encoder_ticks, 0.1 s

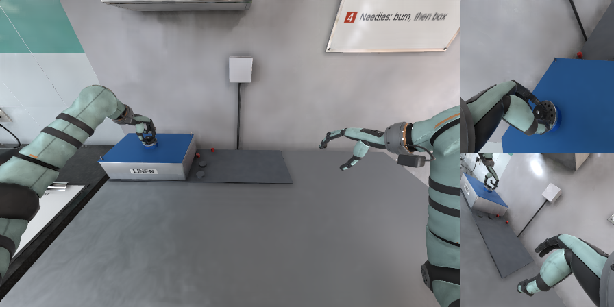R joints 46 44 17 117 107 -120 51, 514 -269 188, 20 26 -94, 86 41 30, 62, tips 13 2 105, 18 77 105, 3 77 105. L joints 75 57 -30 66 94 -91 29, 680 329 134, 0 0 -100, -97 25 0, 21, tips 12 -16 105, 12 -63 106, 6 -36 62. Torso joints 202. Base. Head 1 27. Camera 180 2 446, 79 2 -61, 2 -100 0
2573,2551,2238,3375,3265,679,2634,62,13,2,105,18,77,105,3,77,105,2898,2692,1706,2801,3122,1012,2382,21,12,-16,105,12,-63,106,6,-36,62,202,0,0,2048,2064,2357

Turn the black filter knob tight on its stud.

2573,2551,2238,3375,3265,679,2634,62,13,2,105,18,77,105,4,77,105,2903,2691,1706,2797,3123,1008,2382,22,12,-15,104,12,-63,106,6,-36,62,202,0,0,2048,2065,2357
